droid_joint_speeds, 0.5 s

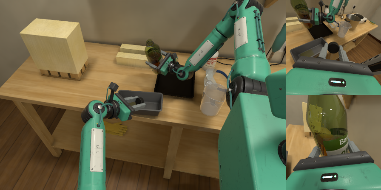R joints 10 105 -66 117 -47 -70 -51, 443 -681 200, 88 -48 0, -44 -81 39, 80. L joints 67 -6 -72 74 -62 66 -64, 439 -303 253, -59 -70 -41, -77 64 0, 36. Torso joints 765. Camera 313 221 893, 14 -66 -74, -98 -20 -1

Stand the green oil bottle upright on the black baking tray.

[0.07, 0.01, -0.13, 0.01, 0.36, -0.26, 0.36, 0.36, 0.00, 0.00, 0.00, 0.00, 0.00, 0.00, 0.00, 0.76, 0.000]
